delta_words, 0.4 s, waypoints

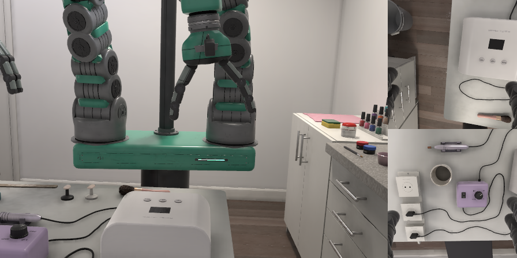R -403 70 729, 0 100 0, 100 0 0, 126, tips 0 -75 146, 12 74 147, -12 74 147. L 39 105 758, 14 99 0, -99 14 0, 126, tips 0 75 145, 12 -74 147, -12 -74 147. Camera 397, 1 19 98, 100 -3 0

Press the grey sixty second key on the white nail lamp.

L left 46 down 109 away 17 tipright 7
